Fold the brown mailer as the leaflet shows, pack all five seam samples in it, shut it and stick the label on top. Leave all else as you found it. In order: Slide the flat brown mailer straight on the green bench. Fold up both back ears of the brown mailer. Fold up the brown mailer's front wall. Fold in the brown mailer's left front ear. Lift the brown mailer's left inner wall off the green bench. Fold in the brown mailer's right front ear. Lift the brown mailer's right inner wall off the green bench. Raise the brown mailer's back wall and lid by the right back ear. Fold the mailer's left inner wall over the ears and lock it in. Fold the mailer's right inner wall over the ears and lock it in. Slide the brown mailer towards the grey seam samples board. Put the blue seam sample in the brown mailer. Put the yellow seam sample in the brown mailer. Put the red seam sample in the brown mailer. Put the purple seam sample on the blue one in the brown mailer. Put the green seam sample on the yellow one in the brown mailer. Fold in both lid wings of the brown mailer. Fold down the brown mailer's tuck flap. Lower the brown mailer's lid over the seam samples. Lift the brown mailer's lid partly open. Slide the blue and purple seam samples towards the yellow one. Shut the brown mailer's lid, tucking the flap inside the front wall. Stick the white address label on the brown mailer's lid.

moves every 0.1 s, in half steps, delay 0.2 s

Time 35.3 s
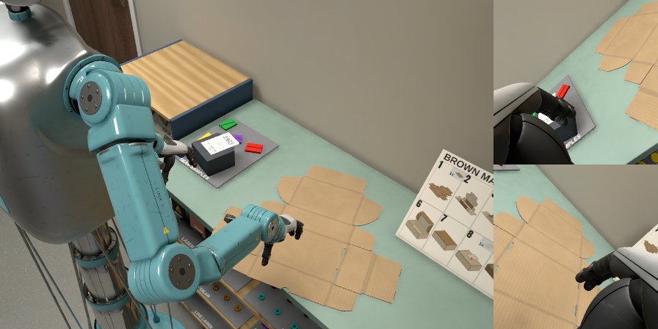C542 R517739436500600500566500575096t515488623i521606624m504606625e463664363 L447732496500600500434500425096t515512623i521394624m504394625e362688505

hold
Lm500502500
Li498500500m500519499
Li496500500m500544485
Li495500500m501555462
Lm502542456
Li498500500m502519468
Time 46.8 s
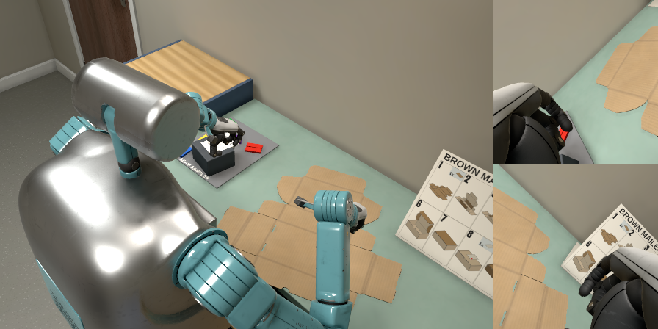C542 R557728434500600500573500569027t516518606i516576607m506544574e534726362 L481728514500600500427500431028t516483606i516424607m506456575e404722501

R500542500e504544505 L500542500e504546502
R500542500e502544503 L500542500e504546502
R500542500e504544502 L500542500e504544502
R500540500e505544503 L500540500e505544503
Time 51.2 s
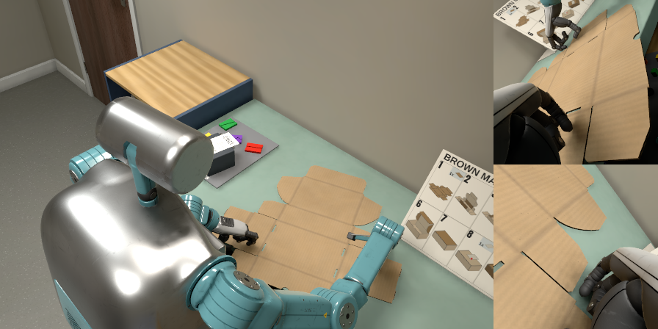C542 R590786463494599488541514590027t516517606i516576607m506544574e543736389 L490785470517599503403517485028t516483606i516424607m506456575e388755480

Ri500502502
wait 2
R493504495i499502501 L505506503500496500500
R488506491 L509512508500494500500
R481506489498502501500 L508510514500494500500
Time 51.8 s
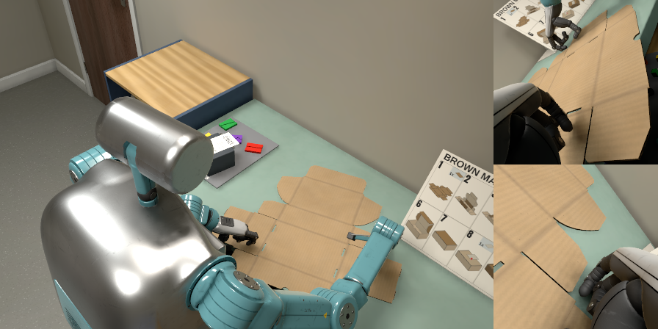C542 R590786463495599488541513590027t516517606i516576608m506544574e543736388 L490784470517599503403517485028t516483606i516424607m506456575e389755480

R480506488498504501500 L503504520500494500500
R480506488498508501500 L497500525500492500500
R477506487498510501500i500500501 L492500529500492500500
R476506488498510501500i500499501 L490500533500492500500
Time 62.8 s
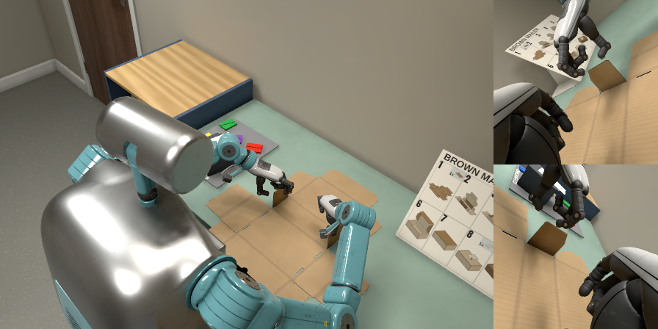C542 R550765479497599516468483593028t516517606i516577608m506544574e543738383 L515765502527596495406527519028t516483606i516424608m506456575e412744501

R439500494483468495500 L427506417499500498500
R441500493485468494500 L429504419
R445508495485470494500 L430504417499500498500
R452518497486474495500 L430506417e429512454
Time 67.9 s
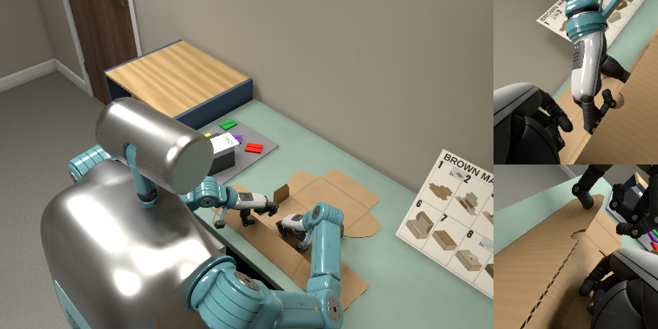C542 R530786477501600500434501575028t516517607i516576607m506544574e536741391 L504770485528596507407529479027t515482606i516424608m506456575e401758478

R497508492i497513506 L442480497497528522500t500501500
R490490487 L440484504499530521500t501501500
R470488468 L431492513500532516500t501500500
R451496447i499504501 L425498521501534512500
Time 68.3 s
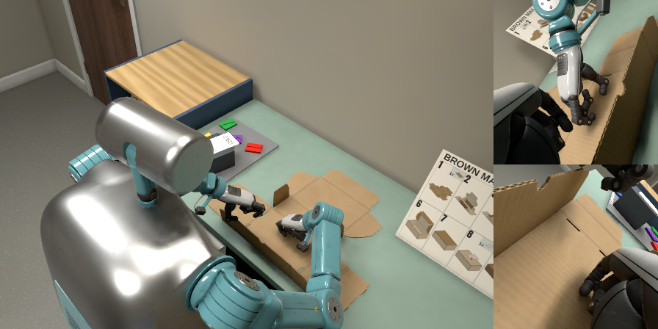C542 R529785476501600499434501575030t516517607i515581610m506544574e537741390 L492765482513599501401513497028t515483606i516424608m506456575e397753489

R441500437497502500500i500497499 L422502523500536510500
R446502441i501493497 L423504525500536510500
R466510463i502490496 L425506528500534510500
R487520487i502492496 L431506526502530509500
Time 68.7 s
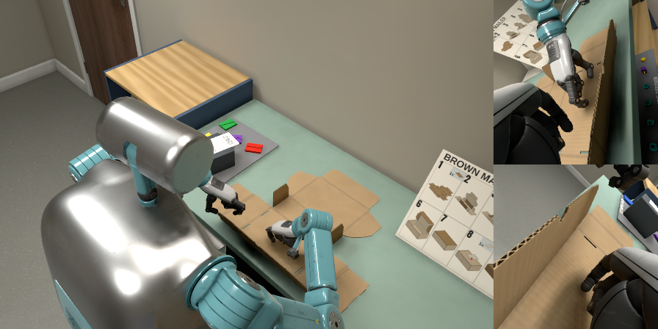C542 R519784465503600498435503576033t516517607i514587612m506544574e536746379 L476764487505600500403505522028t516483606i516424608m506456575e382742498

R499526498 L457504516499520506500
R500530497i500497499 L484502505
R502528493i500497501
hold
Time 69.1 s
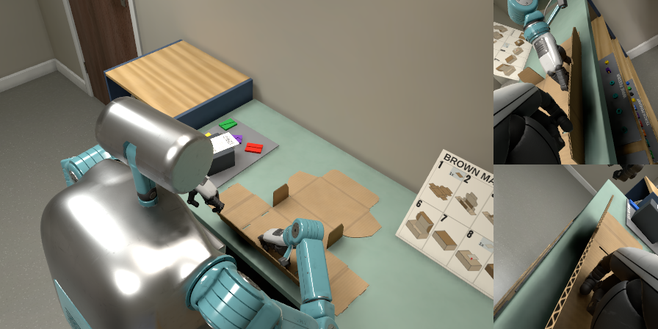C542 R516787463502600499435502576028t516517607i516578606m506544574e535747377 L464765491501600500408501540028t516483606i516424608m506456575e373734501

hold
Ri500497502
hold
Ri500497503
hold
Ri500496503
Rt501500500
Ri500497503
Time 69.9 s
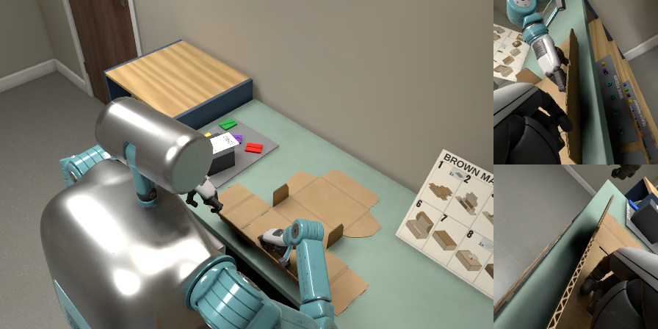C542 R516787463502600499435502576028t516517607i516577606m506544574e535747377 L464765491500600500408500540028t516483606i516424608m506456575e373734501

hold
Rt501501500 L501514502500494500500
Ri500497504 L502540506500484500500
L510550513500476500500
L519540518500470500500e505532471
Ri500499504 L527524522501468502500e519534475
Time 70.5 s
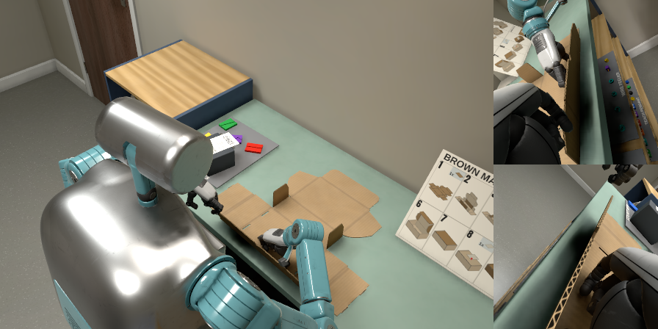C542 R516787463501600499435501576027t517518607i516576607m506544574e535747377 L464771492500600500405500532028t516483606i516424608m506456575e372736498

L534510524501466502500
L541502524500464500500
Rt499500500 L546500520502464499500i500499500
Ri499500504 L547500511501466502500
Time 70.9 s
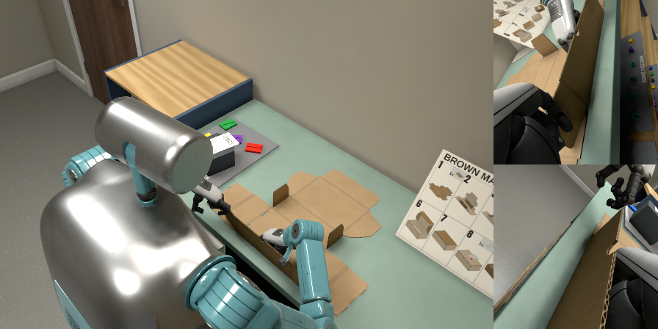C542 R516787463501600500435501576027t517518606i516575607m506544574e534747377 L470775496500600500400500509027t516483606i516424608m506456575e378743493

Rt499499500 L546500500501466502500i500499499
Ri499501504 L544500488500464500500
L541500478500464500500
L537500469501466502500i500499500
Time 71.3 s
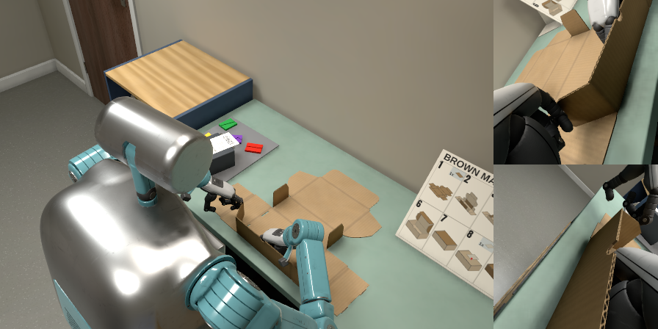C542 R515787463501600500435501576027t516518606i516575607m506544574e534747377 L479775498500600500402500482028t516483606i516424607m506456575e389751489

Ri499502505 L532500463501466502500
L528500455500468500500
Ri499503505 L529500449500472500500i500499501
L524500459500480500500
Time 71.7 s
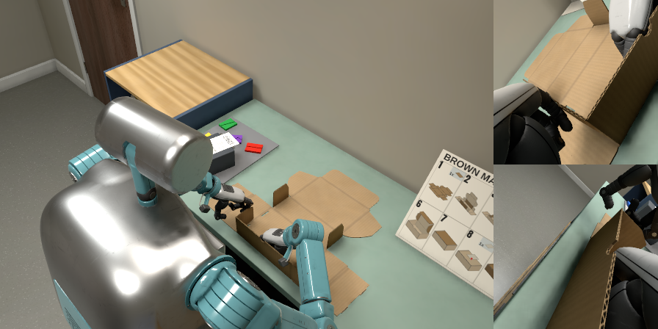C542 R515787463501600500435501576027t516518606i516575607m506544574e534747377 L486774491500600500410500457028t516483606i516424607m506456575e400757479

Rt500499500 L514500479501490502500
R505528491
Ri499503505
Li500501500
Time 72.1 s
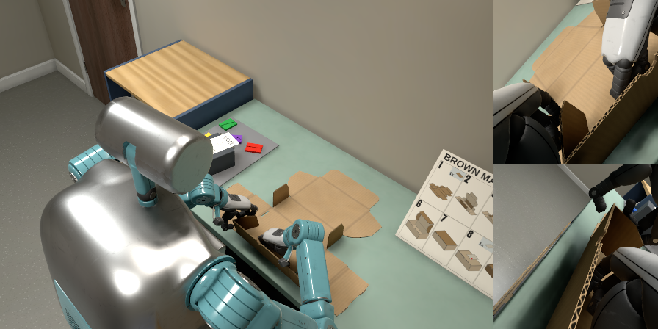C542 R516786463501600500435501576027t516518606i516576607m506544574e534747377 L490774484500600500416500446028t516483606i516423608m506456575e405760474

Ri499504505
L502502499500500500500t500497500i500503500
L505502493500498500500t501495500i501505500
Ri499505505 L510502490500496500500i501505500
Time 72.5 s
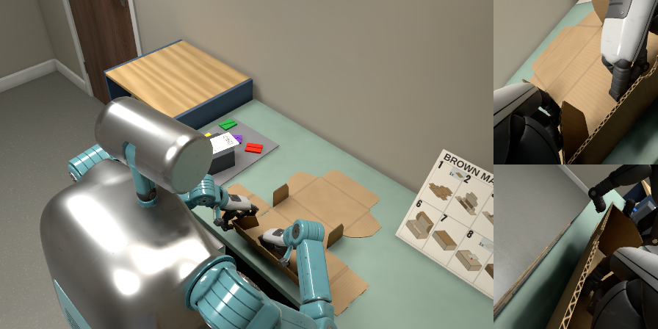C542 R516786463501600500435500576027t516517606i516576607m506544574e534747377 L490774484500600500416500446028t516483606i516423608m506456575e405760474

L513502487500496500500i501505500
Rt501498500 L513502487500496500500t500502500i501505500
Ri499505505 L512502486500496500500t499500499i500502499m500500499
L512502486500496500500t500494498i501506497m500500497
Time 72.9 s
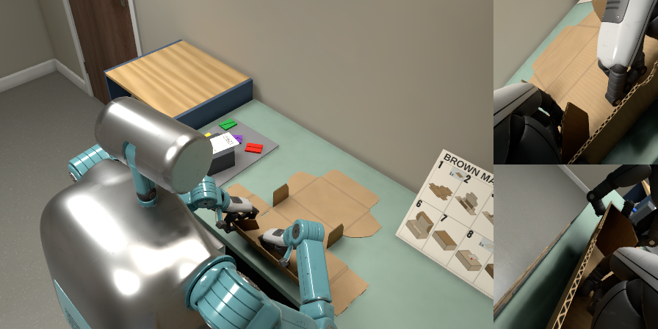C542 R516786463501600500435501576027t516517606i516576607m506544574e535747377 L492775482500600500417500444021t517479607i517429608m506456575e408760472

L513502487500496500500t500492498i501507497
Ri499506505 L513502487500496500500m500500497e514500502
L509500493t501493499i501504499m500500497e511498507
Lt501493498i501504498m500500497
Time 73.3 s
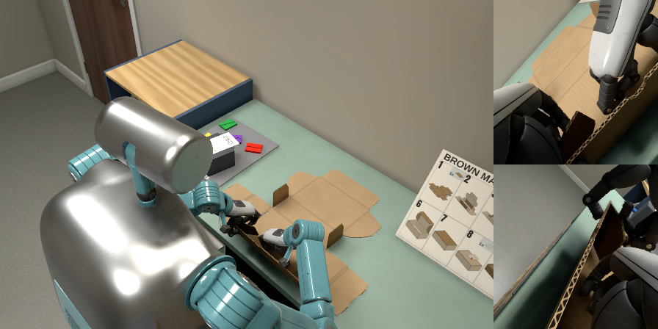C542 R516786463501600500435501576028t516517607i516576607m506544574e535747377 L494775479500600500419500441014t516475605i518436605m506456572e410761470

Lt501491497i501505497m500500497
Rt500499500 Lt502491497i501506497m500500497
Lt502491497i501506498m500500497
R501502502500500500500 Lm500500497
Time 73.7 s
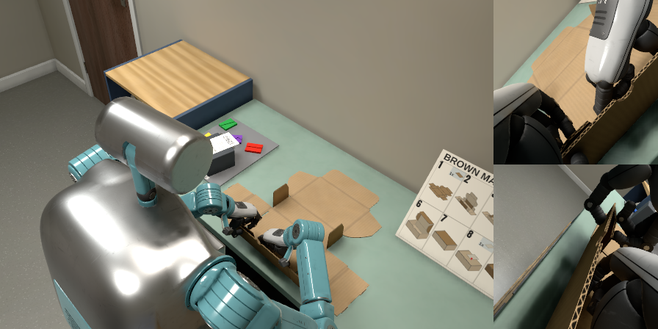C542 R516786463501600500435501576028t516517607i516576607m506544574e535747377 L494775478500600500420500441006t516469604i519441603m506456569e411761471

Lt502486495i501511498m500500497
Rt500500499 Lt503483492i502512497m500500497
Rt500501500 Li501514495m500500497
Ri499505501 Lt501482490i499515493
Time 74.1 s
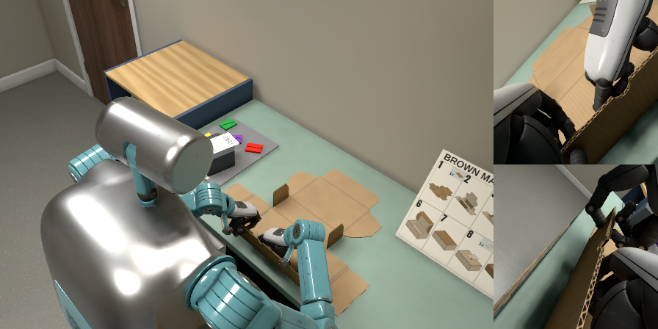C542 R516786463500600501435499576029t516516607i516577610m506544574e535747376 L495774479501600501420501440002t518467605i523443604m506455565e411761471

Ri499504501 Lt503482490i503516492
Ri499504500 Lt502485492i503513494
R503514498496500498500 L499496498500506503500t501494497i501505498
R503522495495500497500i499503500 L499484498498510504500t500500499i500500499
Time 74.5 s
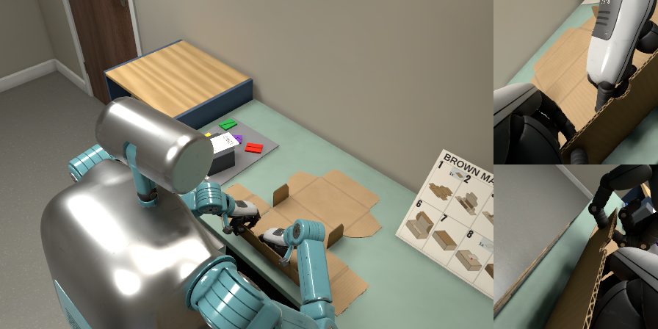C542 R516786463500600501435500576028t516517607i516578609m506544574e535747376 L495774478501600501420501440001t517466606i519445605m506455563e411761471

R505528493492500496500 L500472503500512503500t500501500i500499499
R505532491492500496500i499502502 L501462504501512502500t500503500i500498498
R505532491492500496500i499501503 L501464507500514503500t500503501i500498500
R505532491 L500468510498514501500t499505499i499494500m500500502
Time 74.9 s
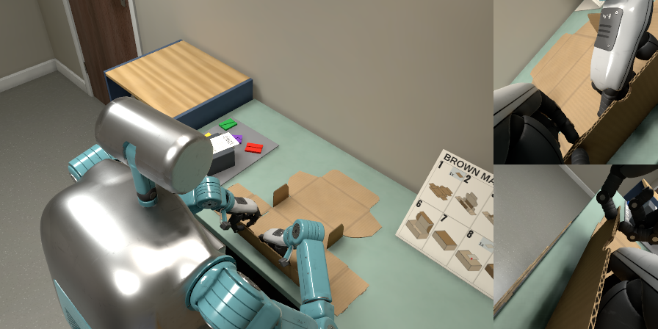C542 R516787463501600499435501576028t516518606i516579606m506544574e535747377 L494769478500600501415500447003t517467607i519443605m506455563e413760474

Rt500499500i499500504 L496476518499520498500t499509500i498488502m500501505
Ri499499504 L491486530500526497500t499511500i498484502m500500506
L483496544500532497500t499510501i498487501m500500506
Ri499498505 L481504550499534496500t499506500i499492501m500500506
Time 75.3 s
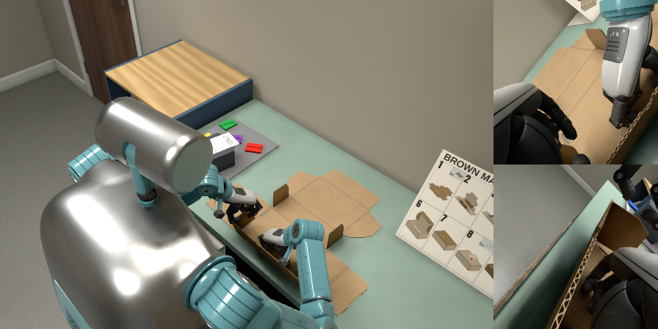C542 R516787463502600499435502576028t516518606i516579606m506544574e535747377 L493763482501600501408501460018t517477607i517432607m506456567e413758479

L479508554501536494500m500501505
Rt500501500i500498502 L479508554501538494500
Rt500504500i500496501m500500498 L479506554501538494500
Rt500505499i500496500m500500497 L479506554501536494500
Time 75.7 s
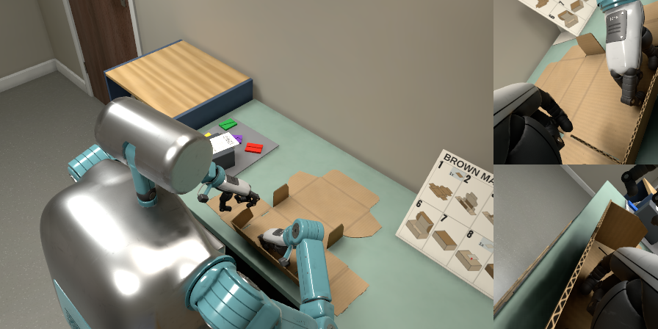C542 R516787463501600499435501576029t516517606i516578606m506544574e535747377 L489764493504600501401504486027t516482607i516424608m506456574e401753489

Rm500500497 L480508556499536496500
Rt500503500m500500497 L482512555499536496500
Rm500500497 L484516554498538494500
Rm500500497 L485522552499538496500
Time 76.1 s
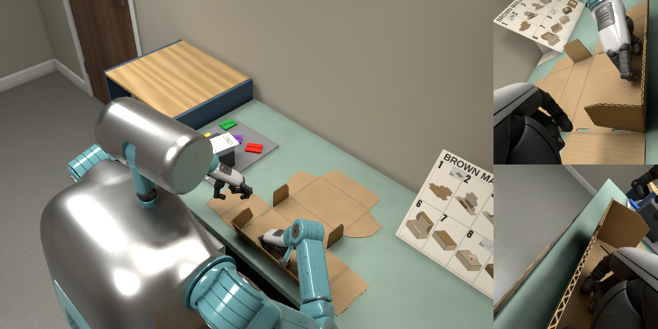C542 R516787463502600498435503576025t516520605i516577605m506544571e535747377 L484766505508600499401508514027t516483607i516424608m506456574e392746497

Rt500501500m500500497 L489528554499536496500
Rm500500497 L491534553499538496500
Ri500498503 L491536553499538498500
Rt500500501i500499503 L491538553500538500500
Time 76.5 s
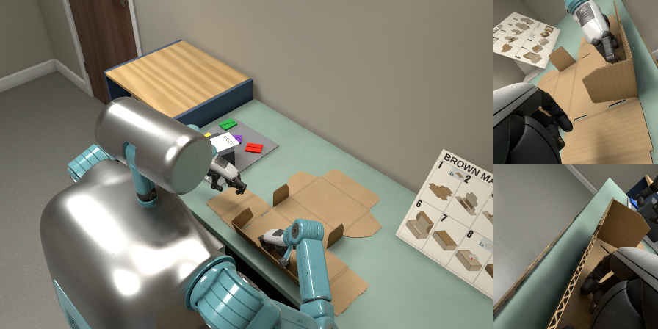C542 R516787463503600498435503576025t516520605i517577604m506544567e535747377 L481771516511599495409512541027t516483607i516424608m506456574e393742502

Rm500500501 L492538552500538497500
Rt500499501 L494536551500536497500
Rm500500502 L496524534500524500500
Rm500500502
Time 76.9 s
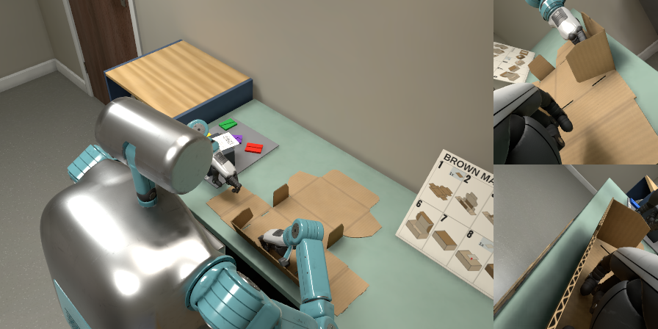C542 R516787463503600498435503576025t516520606i517576604m506544567e535747377 L479779527511599492424514564027t516483607i516424608m506456574e402738507

Rm500500502
Rt500498501i499500503m500500502
Rm500500502 L501504502
Rm500500502 L503518500
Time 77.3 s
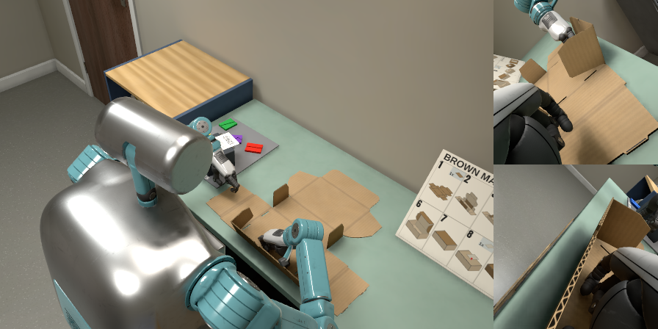C542 R516787463503600498435503576025t516520606i517576605m506544569e535747377 L479780528510599491427513567027t516483607i516424608m506456574e404738508

Rm500500502 L504532499
L508532497
Ri499501503m500500501 L509526493500498500500
Rm500500501 L513516490
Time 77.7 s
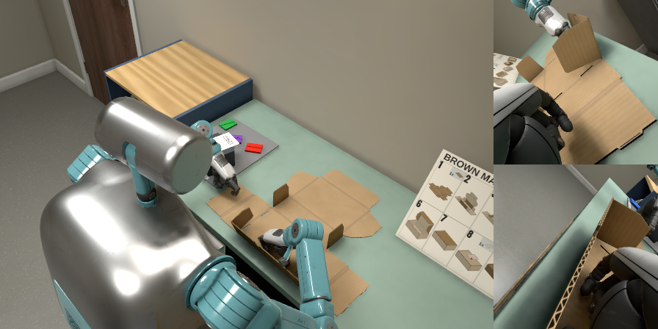C542 R516787463503600498435503576025t516520606i517576605m506544571e535747377 L479785528510599491427513567027t516483607i516424608m506456574e405739507

L512516486
Rm500500501 L510514490t501500500
hold
hold
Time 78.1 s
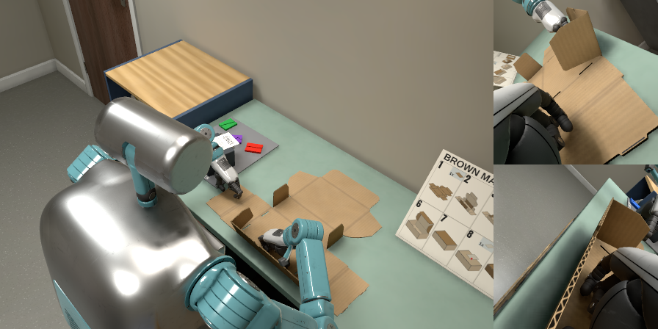C542 R516787463503600498435503576025t516520606i517576605m506544572e535747377 L481785526510599493426512566028t515483607i516424608m506456574e405740506

Lt501499499
L499510498496500498500
L492502499496494498500
L483494501496486498500
L476500499498480497500
L478510494499478498500
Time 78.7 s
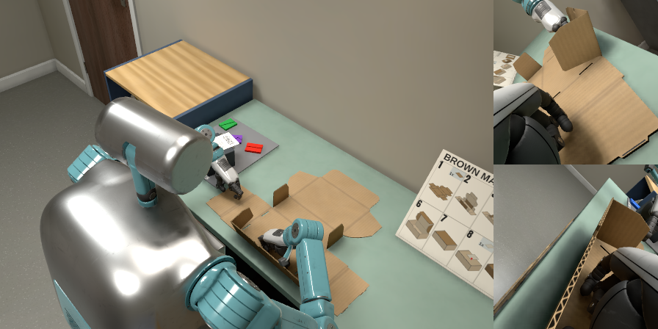C542 R516787463502600498435503576025t516520606i517576605m506544573e535747377 L480785526510599493424512564027t516482606i516424608m506456574e402740506

L493512488498486501500
L509508485t500501500
L511506489499498498500
hold
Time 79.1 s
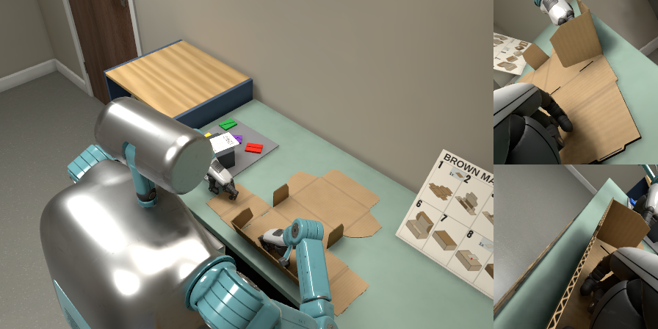C542 R516787463503600498435503576025t516520606i517576605m506544573e535747377 L477786524511599493417513555027t516482606i516424608m506456574e396742503

hold
Lt500498500
L506504495
L506496495493500491500
L505486496487500480500t501497499
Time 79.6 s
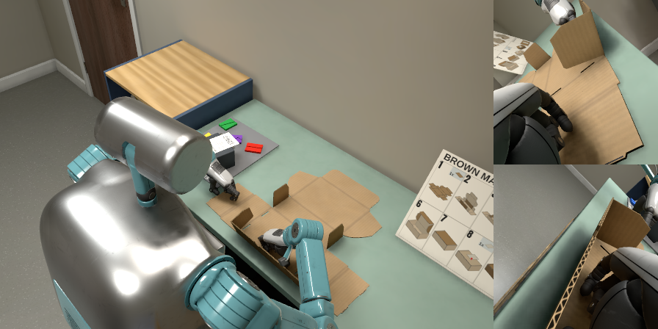C542 R516787463503600498435503576025t516520606i517575605m506544573e535747377 L477786523512599493417513554029t516484607i516424608m506456574e396742503

L506478498483502475500
L506472495482502474500
L509466493483500475500t501496498
L511460489486500478500
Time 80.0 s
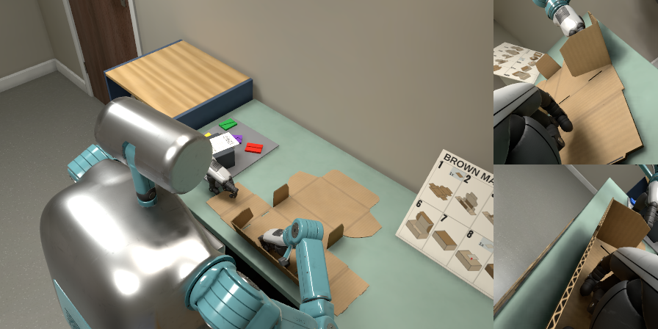C542 R516787463503600498435503576025t516520606i517575605m506544573e535747377 L477783523525596484420529552029t516484608i516424608m506456574e394743501

L515456486490502487500t501496498
L518456481
L521456481504502505500
L521458478507504512500
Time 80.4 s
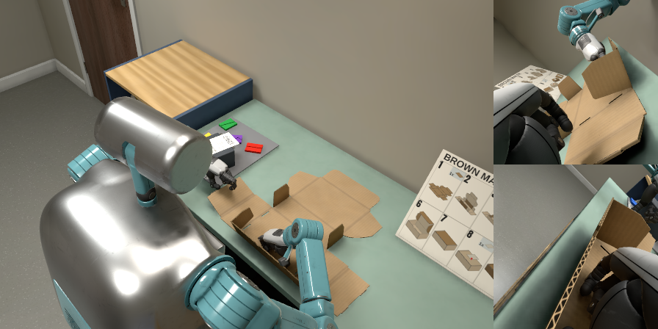C542 R516787463503600498435503576025t516519606i517575605m506544573e535747377 L479773521536590477425543550026t516481606i516424608m506456574e394743501

L523462477513506520500t500501500
L523468477517508525500t500503501
L523474477519508528500
L523482477519510528500
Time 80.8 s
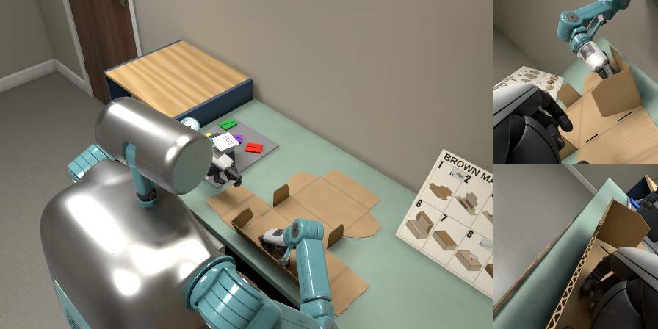C542 R516787463503600498435503576025t516520606i517575605m506544573e535747377 L483765517525595483422530555025t517480605i516424608m506456574e397740505

L524488479521510527500
L527492479523510526500
L528496481523510526500
L528500481522508528500
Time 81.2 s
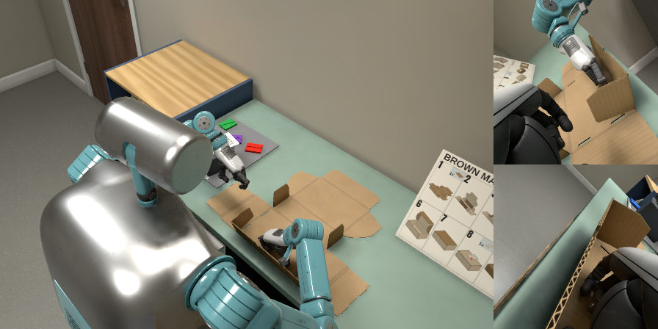C542 R516787463503600498435503576025t516520606i517575605m506544573e535747377 L487761512504600497423505563027t517483606i516424608m506456574e406735510

L527504479522504528500
L526506477523502526500
L517506486515500516500
hold
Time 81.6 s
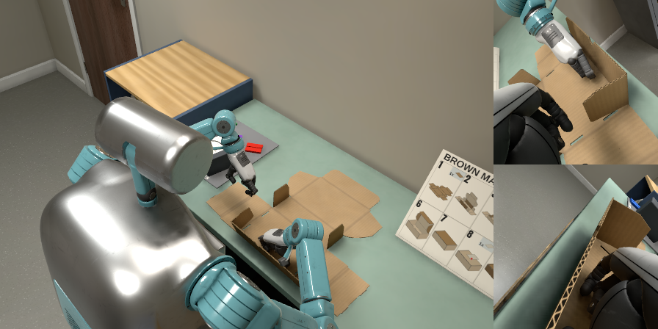C542 R516787463503600498435503576025t516520606i517575605m506544573e535747377 L492761508484598515428478566027t517483606i516424608m506456574e420732512

L503502500
hold
hold
hold
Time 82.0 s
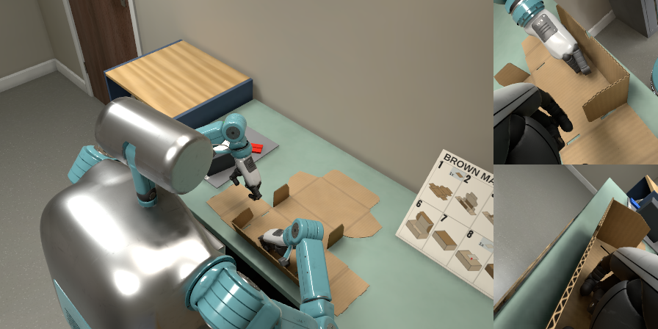C542 R516787463503600498435503576025t516520606i517575605m506544573e535747377 L493761507479596519429472564027t517483606i516424608m506456574e422731512

L483518521493496491500
L465536540485492481500
L456542547483490478500
L457542549483490478500
L459544548483490478500
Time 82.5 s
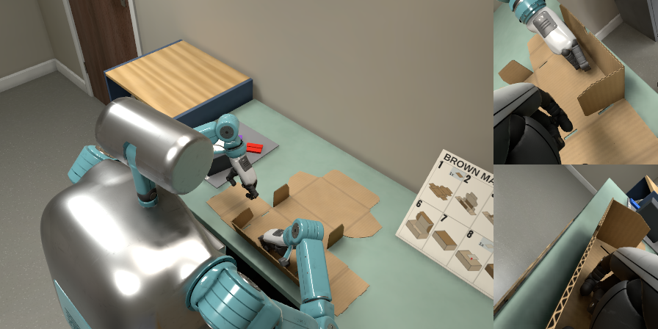C542 R516787463503600498435503576025t516520606i517575605m506544573e535747377 L488766512488599512424483563027t517483606i516424608m506456574e409734511

L459544548483490478500
L459544548484490480500
L460540544485490481500
L475526527490492487500
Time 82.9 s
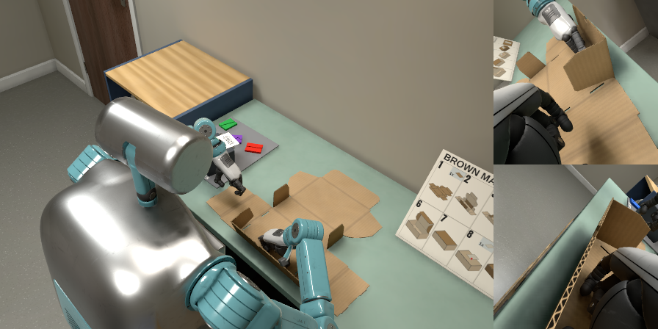C542 R516787463503600498435503576025t516520606i517575605m506544573e535747377 L479775521504600498419504558027t517483606i516424608m506456574e396737508

L493510511
hold
hold
hold
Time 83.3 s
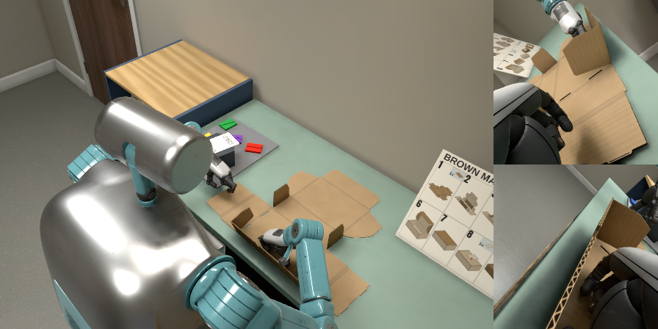C542 R516787463503600498435503576025t516520606i517575605m506544573e535747377 L475779526512599493417514554027t517483606i516424608m506456574e393738506

hold
L503502500
hold
L503502500
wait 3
L504518499
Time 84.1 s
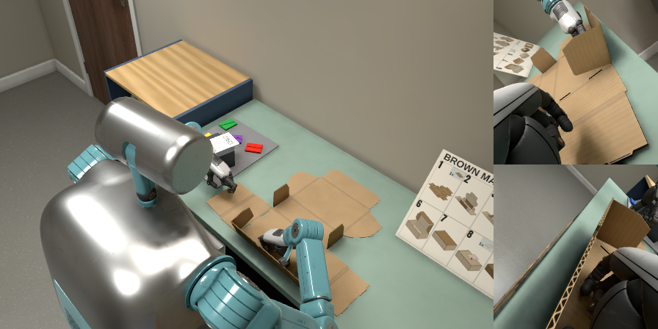C542 R516787463503600498435503576025t516520606i517575605m506544573e535747377 L475779525511599493417514554027t517483606i516424608m506456574e393738506

L506532498
L508536497500502500500
L509530495
L513520490
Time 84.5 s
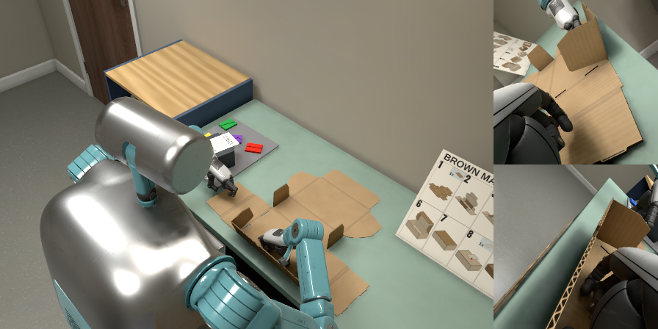C542 R516787463503600498435503576025t516520606i517575605m506544573e535747377 L476785525511599493417514554027t517483606i516424608m506456574e394739505

L514508489
L511506491
hold
Lt500499500
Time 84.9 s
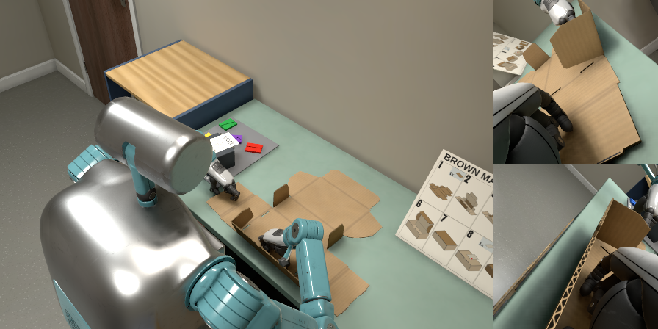C542 R516787463503600498435503576025t516519606i517575605m506544573e535747377 L478786524511599493417513555028t516484607i516424608m506456574e396740505

L506506495
L506504495
L506494495496500495500t499498499
L506482495494500492500
L508470494494500492500
L509464493494500492500t500497499
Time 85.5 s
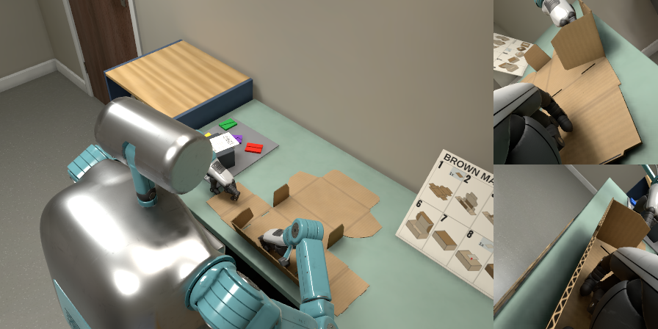C542 R516787463503600498435503576025t516519606i517575605m506544573e535747377 L478785523514599492418516554029t516484607i516424608m506456574e395740504

L511458491494500492500
L511454489494500492500
L515452486496502495500t501498499
L519452482
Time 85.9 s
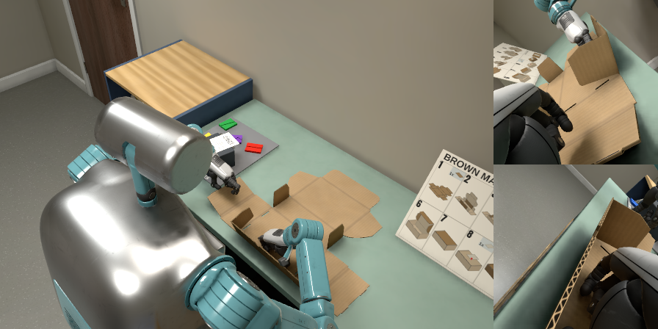C542 R516787463503600498435503576025t516519606i517575605m506544573e535747377 L479776522519597488419523554027t515482606i516424608m506456574e394739505

L521454478501504504500
L521460476503506508500t501500500
L525464473509510511500
L526470472512512516500
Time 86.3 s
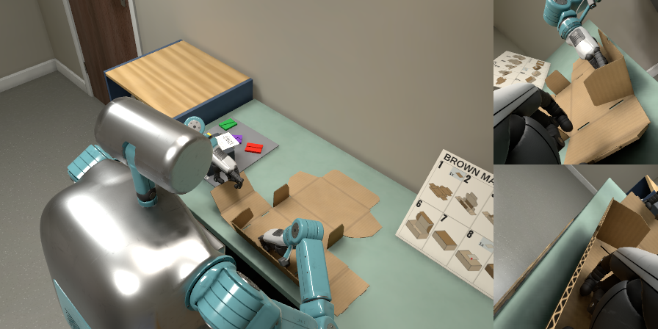C542 R516787463503600498435503576025t516519606i517575605m506544573e535747377 L483766517517598489420520556026t516481606i516424608m506456574e396737508

L529478469514512522500t501501500
L531486471518512524500
L531494475521510527500
L531498478524508527500
